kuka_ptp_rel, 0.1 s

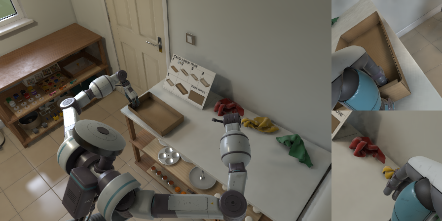R joints 135 56 -89 97 80 -65 28, 841 -273 1012, 0 1 -100, 96 27 0, 59, tips 21 19 153, 30 98 155, 6 98 155. L joints 93 69 -54 77 115 -89 -82, 703 532 825, 0 -1 -100, -5 100 -1, 5, tips 21 -44 153, 30 -68 154, 5 -70 154. Torso joints 308. Base. Camera -144 -809 2293, 47 53 -71, 71 -70 -6

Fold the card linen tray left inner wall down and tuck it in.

R: PTP_REL {A1 -0.13, A2 0.48, A3 0.12, A4 -0.53, A5 -0.36, A6 -0.42, A7 1.01}
R: GRIP(64.7)
R: SET_thumb({thumb_x 0.0, thumb_y -4.3, thumb_z 0.0})
R: SET_index({index_x -0.5, index_y 3.3, index_z 0.0})
R: SET_middle({middle_x 0.0, middle_y 3.3, middle_z 0.0})
L: PTP_REL {A1 0.47, A2 -0.19, A3 -0.20, A4 -1.46, A5 -0.04, A6 -0.92, A7 -1.16}
L: GRIP(0.0)
